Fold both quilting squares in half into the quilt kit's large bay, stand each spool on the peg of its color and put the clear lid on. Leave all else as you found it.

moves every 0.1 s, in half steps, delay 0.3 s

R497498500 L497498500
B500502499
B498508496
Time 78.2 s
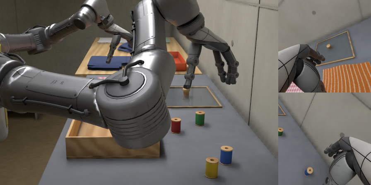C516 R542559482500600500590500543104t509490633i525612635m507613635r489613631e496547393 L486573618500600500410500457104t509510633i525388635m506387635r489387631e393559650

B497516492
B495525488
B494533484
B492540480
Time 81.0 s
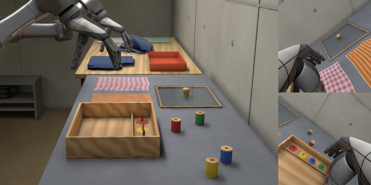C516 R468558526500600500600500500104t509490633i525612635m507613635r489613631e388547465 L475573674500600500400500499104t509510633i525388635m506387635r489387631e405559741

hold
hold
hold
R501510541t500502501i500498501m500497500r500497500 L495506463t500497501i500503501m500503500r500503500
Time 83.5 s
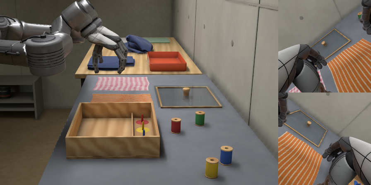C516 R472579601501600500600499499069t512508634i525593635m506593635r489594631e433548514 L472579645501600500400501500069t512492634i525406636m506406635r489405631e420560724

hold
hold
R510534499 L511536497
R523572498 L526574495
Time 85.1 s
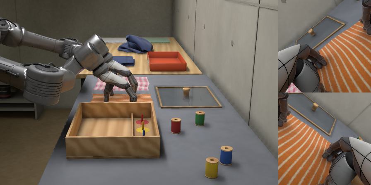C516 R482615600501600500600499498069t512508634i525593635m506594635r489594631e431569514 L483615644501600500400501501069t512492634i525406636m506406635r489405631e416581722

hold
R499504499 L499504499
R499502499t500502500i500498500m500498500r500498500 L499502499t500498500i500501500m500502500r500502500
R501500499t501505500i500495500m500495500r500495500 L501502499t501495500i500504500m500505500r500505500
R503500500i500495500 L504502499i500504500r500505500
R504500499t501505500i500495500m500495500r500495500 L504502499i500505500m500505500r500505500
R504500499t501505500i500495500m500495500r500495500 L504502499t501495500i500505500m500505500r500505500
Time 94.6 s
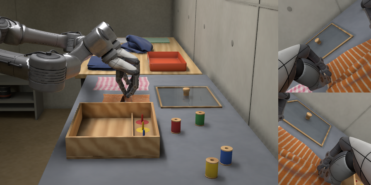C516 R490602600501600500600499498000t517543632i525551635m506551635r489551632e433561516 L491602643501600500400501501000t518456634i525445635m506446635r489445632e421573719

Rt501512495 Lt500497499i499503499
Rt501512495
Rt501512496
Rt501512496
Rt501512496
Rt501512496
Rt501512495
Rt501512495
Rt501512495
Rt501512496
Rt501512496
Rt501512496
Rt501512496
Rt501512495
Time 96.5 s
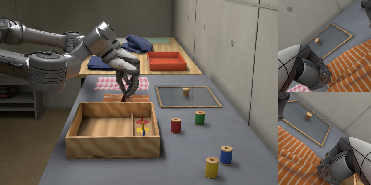C516 R490602600501600500600499498000t517543632i525551635m506551635r489551632e433561516 L491602643501600500400501501000t518456634i525445635m506446635r489445632e421573719

Rt501512495
Rt501512495
Rt501512495 Lt500498499
Rt501512495
Rt501512496
Rt501512496 Lt500497500
Rt501512496
Rt501512495
Rt501512495 Lt500497499
Rt501512495 Lt500497499
Rt501512496 Lt500498499
Rt501512496
Rt501512496
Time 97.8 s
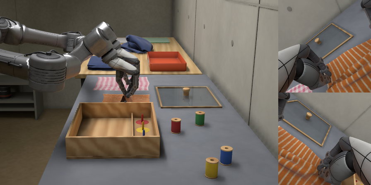C516 R490602600501600500600499498000t517543632i525551635m506550635r489551632e433561516 L491602643501600500400501501000t518456634i525445635m506446635r489445632e421573719

Rt501512495
Rt501512495
Rt501512495
Rt501512496
Rt501512496 Lt500497499
Rt501512496 Lt500497499
Rt501512496 Lt500497499
Rt501512495 Lt500497499
Rt501512495 Lt500498499
Rt501512495
Rt501512496
Rt501512496
Rt501512496 Lt500497499
Rt501512495
Rt501512495
Rt501512495
Rt501512496
Rt501512496
Rt501512496
Rt501512495
Rt501512495
Rt501512495
Rt501512496
Rt501512496
Rt501512496
Rt501512496
Rt501512495
Rt501512495
Rt501512495
Rt501512496
Rt501512496
Rt501512496
Rt501512495
Rt501512495
Rt501512495
Rt501512496
Rt501512496
Rt501512496
Rt501512495
Rt501512495
Rt501512495
Rt501512496
Rt501512496
Rt501512496
Rt501512495
Rt501512495
Rt501512495
Rt501512496
Rt501512496
Rt501512496
Rt501512495
Rt501512495
Rt501512495
Rt501512496
Rt501512496
Rt501512496
Rt501513495
Rt501513495
Rt501512495
Rt501512495
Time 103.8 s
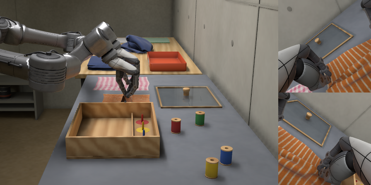C516 R490602600501600500600499498000t517543633i525550634m506550635r489551632e433561516 L491602643501600500400501501000t518456634i525445635m506446635r489445632e421573719

Rt501512496
Rt501512496
Rt501512496
Rt501512495
Rt501512495
Rt501512495
Rt500511496
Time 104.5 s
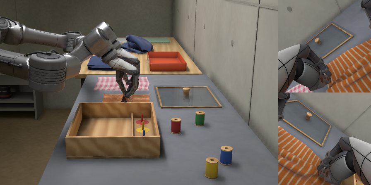C516 R490602600501600500600499498000t517543633i525550634m506550635r489551632e433561516 L491602643501600500400501501000t518456634i525445635m506446635r489445632e421573719

Rt500511496
Rt500512496
Rt501512496i497494497m500502499r500504500
R496500499t500509497i498497498m501505500r500506500 L496500499t500499500i500501500m500498500r500497500
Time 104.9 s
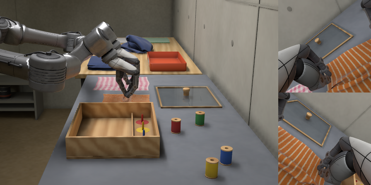C516 R490602600501600500600499498000t518543632i525551635m506548634r489551632e433561516 L491602643501600500400501501000t518456634i525445635m506446635r489445632e421573719

R492502500t498496499i500507500m501511501r500510500 L493502498t498508501i501490501m501488501r499488501
R489502500t497482502i502520501m501520502r500520501 L492504500500502500500t497519501i502477502m500482501r500482501
R487504498t496477502i500523500m500523502r500522500 L490504501t497521500i500481500m500481500r500482500
R487504498i500519500m500516500 L492504500i499485499m500486500r500489499
R489504500500502500500i499510499m500511500r500508499 L492504500m500491500r500492499
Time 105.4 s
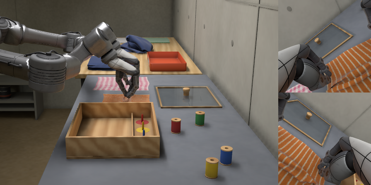C516 R490602600501600500600499498000t518545632i525555635m506553634r489557631e433561516 L491602643501600500400501501000t517457634i525443636m506443635r489441632e421573719

R489504500i499504500m500506500 L490504498
R487504501 L490504498500502500500
R487504501 L490504498
R487504501 L492504500
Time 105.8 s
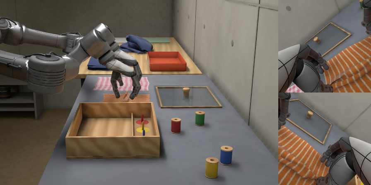C516 R487603600501600500600499498038t514523634i525578635m507576635r489579631e433562516 L489603643501600500400501502039t514477634i525422636m507422635r489423631e420574720

R487504498500502500500 L492504500
R487504498 L492504500
R489510500 L492508500500502500500
R492518500 L492516500
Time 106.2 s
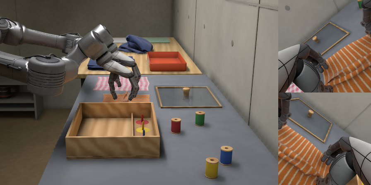C516 R485605600501600500600499497042t514522634i525580635m507580635r489580631e432563515 L488605643501600500400501503042t514478634i525420635m506421635r489420631e419575721

R494526500 L494526500
R497534500 L497534500e494516500
R497534500 L499534499e494516500
R497526500 L499526499e496514499
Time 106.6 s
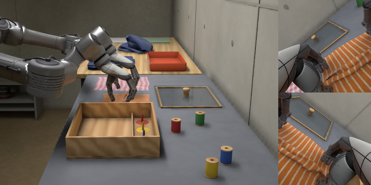C516 R483607600501600500600499496042t514522634i525580635m507580635r489580631e432565515 L486607643501600500400501504042t514478634i525420635m506421635r489420631e418576721

R497516497 L497516500
R497506497 L497506500
hold
hold
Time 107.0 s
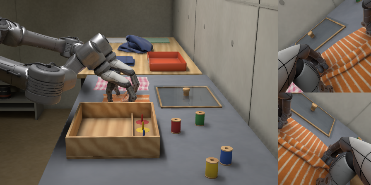C516 R483614600501600500600499496042t514522634i525580635m507580635r489580631e431570515 L486614643501600500400501504042t514478634i525420635m506421635r489420631e417580721

R499502499
Rt500501500i500499500m500499500r500498500 Lt500498500i500502500m500502500r500502500
R500502497t501505500i500495500m500495500r500495500 L500502500t501495500i500505500m500505500r500505500
R501500499
Rt501504500i500495500m500495500r500495500 L500502500i500506500m500505500r500505500
R501502499t501504500i500495500m500495500r500495500 L501502499t501496500i500506500m500505500r500505500
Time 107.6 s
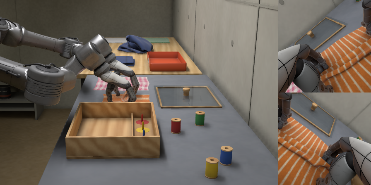C516 R483615600501600500600499496041t514522634i525580635m507580635r489579631e431570515 L486615643501600500400501504041t514478634i525421635m507421635r489421631e417580721

R501502499i500495500m500495500r500495500 L501502499t501496500i500506500m500505500r500505500
R501502499t501505500i500494500m500495500r500495500 Lt501496500i500507499m500505500r500505500
R501502499i500494500m500495500r500495500 L499502499t501496500i500508499m500505500r500505500
Rt501505500i500493500m500495500r500495500 L499502499t501496500i499503499m500505500r500505500
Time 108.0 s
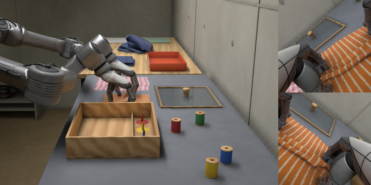C516 R483615600501600500600499496034t514524634i525574636m507573635r489572631e431570515 L487615643501600500400501504032t515474634i525425636m507427635r489428631e417580721

R499502499t501505500i500493499m500495500r500495500 L501502499t501496500m500505500r500505500
R500502500t501505500i500496499m500495500r500495500 Lt501495500m500505500r500505500
R501502499t501505500m500495500r500495500 L501502499t500498500m500505500r500505500
Rt501506500m500495500r500495500 L503502500m500506500r500505500
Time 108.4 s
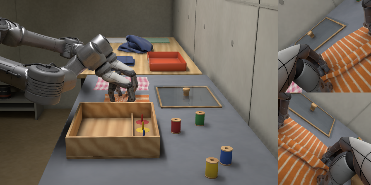C516 R484614600501600500600499496024t515529634i525571637m507567635r489566631e431570515 L487615643501600500400501504023t515472634i525430635m506434635r489434631e417580721

R501502499t501506500m500495500r500495500 Li500499500m500506499r500505500
R504502499t501503499m500495500r500495500 L503502500m500506499r500505500
Rm500495500r500495500 L503502500m500505500r500505500
Rm500494500r500495500 L503502500m500504500r500506500
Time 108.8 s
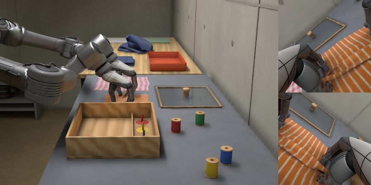C516 R484614600501600500600499496017t515531635i525567635m507560635r489560631e431570516 L487615643500600500400500504022t515473635i524429635m507440636r489440632e418580721

Rm500494500r500495500 Li500499500m500505500
R499500499t500504499i500498499m500499499r500501500 L500500500t502487498i500503500m500501499r500495500
Rt501511497i499494498m499499498 Lt502480495i500507498m500502498r500494500
Rt502517495i499490497m499497497 Lt503475493i499511497m499503497r500495500
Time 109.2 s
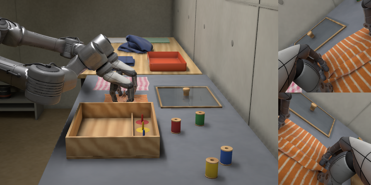C516 R485614600501600500600499496011t516534634i525567635m507554636r489553632e431570516 L488615643500600500400500504021t514475635i524428635m507446635r489447632e418579721

R497496500t501516495 Lt501483495
Rt500511497 Lt501488496r500501500
Rt500511497i499496499r500499500 Lt500490497i500502500m500506498
Rt500511496i499495498m500495498 Lt500490497m500507498
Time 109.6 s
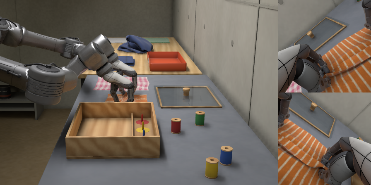C516 R485615600501600500600499496000t517542632i524560633m506553634r489555631e431570516 L488615643500600500400500504001t517459632i524436633m506446634r489442632e418580721

Rt500511496i499494498m500494498r500498500 Lt500489497i500503500r500501500
Rt500511496m500493498 Lt500488496i500503499m500508497r500502500
Rt500511496 L500498500t501488496i500504499m500509497r500503500
Rt501512496i499493498 Lt501487495
R499500499t501512496r500499500 Lt501487495
Rt501513495m500493497 L497500500t501486495i499504499r500501500
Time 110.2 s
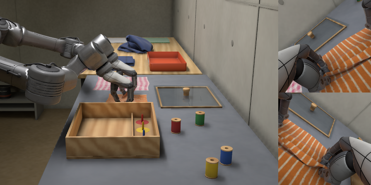C516 R485614600501600500600499496000t518543632i524560634m506554636r489553632e431570516 L488614643501600500400501504000t517457633i524438633m506446636r489444632e418580721

Rt501513495 Lt501486495
Rt501513495 Lt501486495
R499498499t501513495i499493498r500499500 Lt501486495
R499490499t501513495 L497490500t501485495
R499480499t501514495e504484501 L497480500t501485495
R497464500t501514495i499493497m499492496e506474500 L499466499t501485495i500504499r500501500
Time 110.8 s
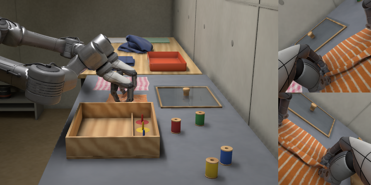C516 R485614600501600500600499496000t517543633i524559634m507553636r489552632e431570516 L488614643501600500400501504000t517458633i524439633m507447636r489447632e418579721

R497454500t501514495 L499454499t501485495
R497450500t501514495 L497450500t501485494
R497454500t501514495 L497452500t501485494i499505498r500501500
R499472499t501514495 L497470500t501485494
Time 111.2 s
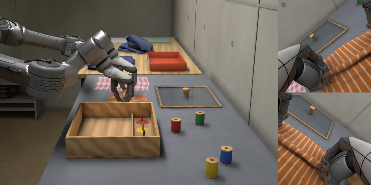C516 R485609600501600500600499496000t517543633i524559634m508553636r489551632e432566515 L488609643501600500400501504000t517457633i524439634m507446637r489447632e418577721

Rt501514495 L499490499t501485494
Rt501514495 Lt501485494
R497498500t501514495 Lt501485494
Rt501514494 Lt501485494
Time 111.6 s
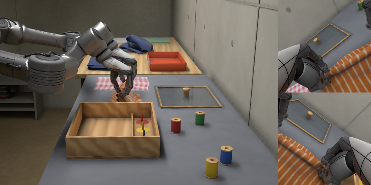C516 R485602600501600500600499496000t517543633i524559634m508553636r489551632e433562516 L488602643501600500400501504000t517457633i524440633m507446637r489448632e420573721

Rt501514494i499492497 Lt501485494
Rt501514495 Lt501485494
Rt501514495 Lt501485494
Rt501514495 Lt501485494
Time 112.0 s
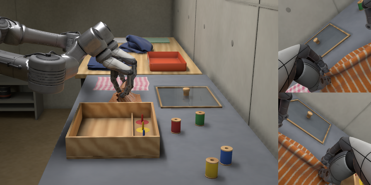C516 R485602600501600500600499496000t517543633i524559634m508553636r489551632e433562516 L488602643501600500400501504000t517457633i524440633m507446637r489448632e420573720

Rt501514495 Lt501485494
Rt501514495 Lt501485494
Rt501514495 Lt501485494
Rt501514495 Lt501485494
Rt501514495 Lt501485494
Rt501514494 Lt501485494
Rt501514494 Lt501485494
Rt501514494 Lt501485494
R499498499t501514495 Lt501485494
Rt501514495 Lt501485494
R497496497t501514495 L499496499t501485494
R493470484t501514495 L493468484t501485494
R486434466t501514495 L486434466t501485494
R482416453t501514495e489446463 L481416454t501485494
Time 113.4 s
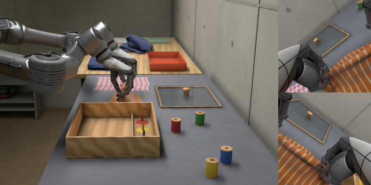C516 R485602600501600500600499496000t517543633i524559634m508553636r489551632e433562516 L488602643501600500400501504000t517457633i524440633m507446637r489448632e420573720

R481414452t501514495 L481412452t501485494e533448462
R481416452t501514495 L481416452t501485494
R481422449t501514495 L481422449t501485494
R481434440t501514495 L477432442t501485494
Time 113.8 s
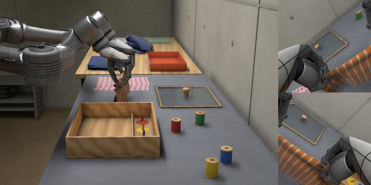C516 R483588593501600500600499496000t517543633i524559634m508553636r489551632e431555510 L486588636501600500400501504000t517457633i524440633m507446637r489448632e425567716

R479446432t501514495 L474444433t501485494e528440448
R473460423499498501500t501514495 L470460423500498500500t501485494e523416455
R468470415t501514495 L466472416t501485494e521426444
R468482406500498500500t501514495 L462482406500498500500t501485494e520436431
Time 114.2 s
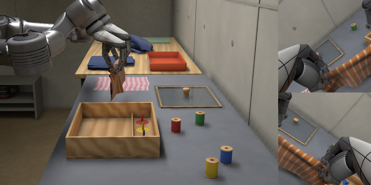C516 R479573581501600500600499496000t517543633i524559634m508553636r489551632e426545500 L481573624501600500400501504000t517457633i524440633m507446637r489448632e431557706

R469492402t501514494 L461492402t501485494e518452421
R466494399499498501500t501514494 L462494400t501485494e513446418
R466494399t501514495 L461494402497498500500t501485494e510456412
R466494402500498500500t501514495 L459494403t501485494e505460407
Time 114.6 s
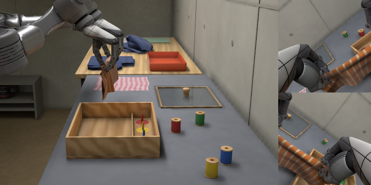C516 R472568562502600500600498498000t517543633i524559634m508553636r489551632e414541484 L474568604501600501400501502000t517457633i524440633m507446637r489448632e436540693

R466494402t501514495 L461494402500498500500t501485494e499458407
R466494402501498501500t501514495 L462494403500498500500t501485494e495468402
R465494400t501514495 L461494402499498499500t501485494e492484402
R466494402499498501500t501514495 L459494403499498499500t501485494e486490399
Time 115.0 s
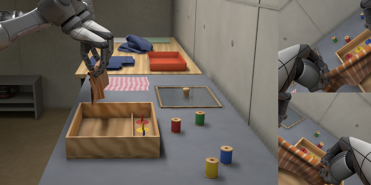C516 R465567539502600500600498500000t517543633i524559634m508553636r489551632e393537468 L466567582501600500400501501000t517457633i524440633m507446637r489448632e438530674

R469494405t501514495 L462494406t501485494e479482403
R477494436t501514495 L473496437t501485494e483484436
R489494477t501514495 L488498479t501485494e492490474
Rt501514495 L500500503497500500500t501485494e500502497
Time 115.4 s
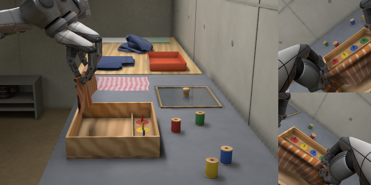C516 R458566517501600500600499501000t517543633i524559634m508553636r489551632e367529459 L458566560501600501400501499000t517457633i524440633m507446637r489448632e436524652

Rt501514495 Lt501485494e501506499
R499500501t501514494 Lt501485494
R496498499t501514494 Lt501485494
Rt501514495 L494496500t501485494
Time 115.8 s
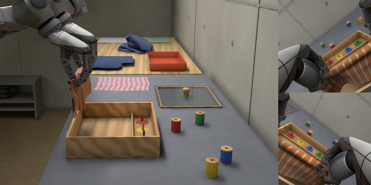C516 R457566511501600500600499501000t517543633i524559634m508553636r489551632e358524459 L456566554501600500400501499000t517457633i524440633m507446637r489448632e434521644

R496498501t501514495 L494496503t501485494
Rt501514495 Lt501485494
Rt501514495 Lt501485494
Rt501514495 Lt501485494
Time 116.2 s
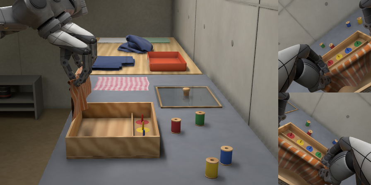C516 R456566511501600500600499501000t517543633i524559634m508553636r489551632e358524459 L456566554501600500400501499000t517457633i524440633m507446637r489448632e434522644

Rt501514495 Lt501485494
Rt501514495 Lt501485494
Rt501514495 Lt501485494
Rt501514495 Lt501485494
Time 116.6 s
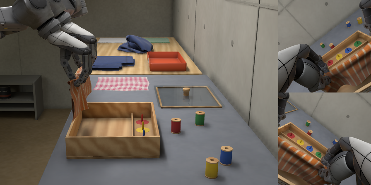C516 R456566511501600500600499501000t517543633i524559634m508553636r489551632e358523459 L455566554501600500400501499000t517457633i524440633m507446637r489448632e434521644

Rt501514495 Lt501485494
Rt501514494 Lt501485494
Rt501514494 Lt501485494
Rt501514495 Lt501485494
Rt501514495 Lt501485494
Rt501514495 Lt501485494
Rt501514495 Lt501485494
R494510500t501514495 L496510501t501485494e499496499
R487542501t501514495 L489542503t501485494e499496499
R483570503t501514495 L484568504t501485494e503514497
R484578501t501514495 L483578503t501485494e507534496
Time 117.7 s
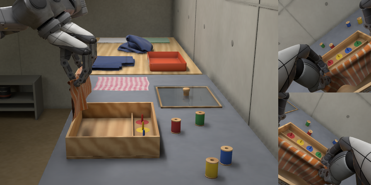C516 R456566511501600500600499501000t517543633i524559634m508553636r489551632e358523459 L455566554501600500400501499000t517457633i524440633m507446637r489448632e434521644

R493572501t501514495 L493574501t501485494e507540493
R513558502t501514495 L514558503t501485494
R530546502t501514494 L531546503t501485494
R544540502t501514494 L542540504t501485494
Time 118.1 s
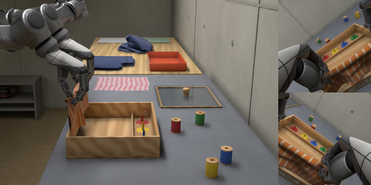C516 R454581511500600500600500501000t517543633i524559634m508553636r489551632e355524458 L453581554501600500400501499000t517457633i524440633m507446637r489448632e434524644

R547540502t501514495 L548538504t501485494
R547542502t501514495 L548540504t501485494
R545544504t501514495 L547546505t501485494
R544548502t501514495 L545548504t501485494e502530493
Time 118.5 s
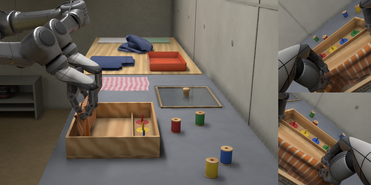C516 R461592511500600500600500501000t517543633i524559634m508553636r489551632e362533457 L460591554500600500400500499000t517457633i524440633m507446637r489448632e436531644

R544548502t501514495 L545548504t501485494
R544546502t501514495 L544546502t501485494
R540542504t501514495 L541540505t501485494
R534530503t501514495 L535530505t501485495
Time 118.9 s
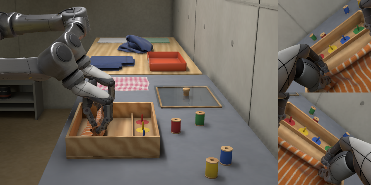C516 R472602511500600500600500501000t517543633i524559634m508553636r489551632e372544459 L471602554500600500400500499000t517457633i524440633m507446637r489448632e436538643

R527518502t501514495e520518509 L528518503t501485495
Rt501514495 L514506503t501485494
Rt501514494m498492496 Lt501485494
Rt501514494 Lt501485494
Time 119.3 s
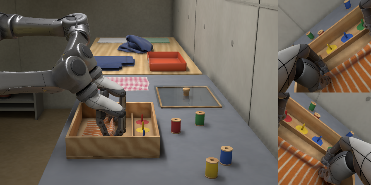C516 R480611511500600500600500501000t517543633i524559634m508553636r489551632e380553461 L479611554500600500400500499000t517457633i524440633m507445637r489448632e436544642

R499498501t501514494 Lt501485494
Rt501514495 Lt501485494
Rt501514495 Lt501485494
R500496503t501514495 L500498503t501485494
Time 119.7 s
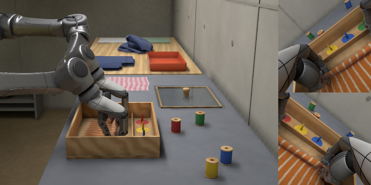C516 R481611511501600500600499501000t517543633i524558634m507553636r489551632e381554462 L481611554501600500400501499000t517457633i524440633m507445637r489448632e436545642

R501496504t501514495 L501498504t501485494
Rt501514495 Lt501485494
Rt501514495 Lt501485494
Rt501514495 L497498503t501485494
Rt501514495 Lt501485494
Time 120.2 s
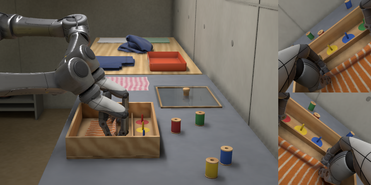C516 R482611512501600500600499501000t517543633i524558634m507554636r489551632e382554462 L481611555501600500400501499000t517457633i524440633m507445637r489448632e436545642

Rt501511496i499495498m499494497r500502500 Lt501488495i500503499m499507495r500498500
Rt499502499i500502500m500504499r500508500 Lt499498499i501498501m500497498r500492500
Rt498492501i501509501m500515501r500515500 Lt498508501i501493502m500488499r500485500
Rt498488501i501510501m500515500 Lt498512502i501492502m500486499r500488500
Ri501509501m500512499r500509500 Lt498512501i500493501m500488499r500492499
Ri500504501m500504499r500506500 Lt499506500m500495499r500494500
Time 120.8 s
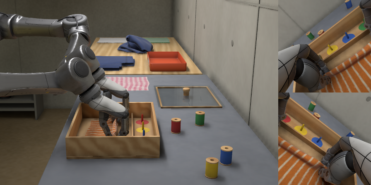C516 R482611512501600500600499501000t517543633i524559634m506554636r489554631e382554462 L481611555501600500400501499000t517457633i524439634m507444637r489446632e436545642

Ri500501500 Li500499500m500499500
hold
R501490501502498493500 L501490501500500494500
R506480503500498483500 L504480501500500483500
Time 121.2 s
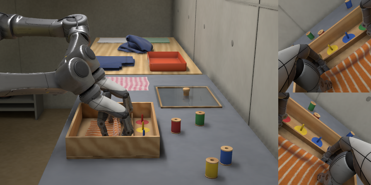C516 R482611512501600500600499501022t516532634i525570636m506570635r489568631e382554462 L481611555501600500400501499022t515468634i525430636m507430635r489432631e436545642

R516476502499500482500 L514476503500500480500
R524480502500500486500 L525480503500500486500
R524472502 L524474502
R510456502500500500500t500499500i500501500m500501500r500501500 L510456502499500501500e497472494
